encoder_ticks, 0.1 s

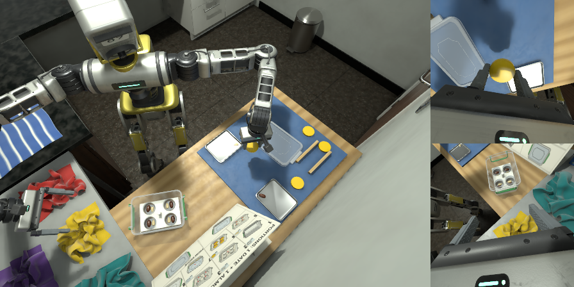R joints 103 55 -103 75 -39 76 -76, 510 -226 199, -1 71 -71, 100 1 0, 110. L joints 93 92 -89 114 -89 94 22, 332 434 120, 0 0 -100, 1 -100 0, 52. Torso joints 393. Base. Camera 725 230 960, -45 6 -89, 15 99 -1
3220,2669,879,2906,1606,2916,1182,110,3109,3099,1037,3343,1041,3119,2300,52,393,0,0,2048

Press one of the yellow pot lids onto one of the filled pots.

3214,2670,878,2908,1605,2911,1177,110,3098,3010,1040,3350,1042,3108,2394,42,398,0,0,2048
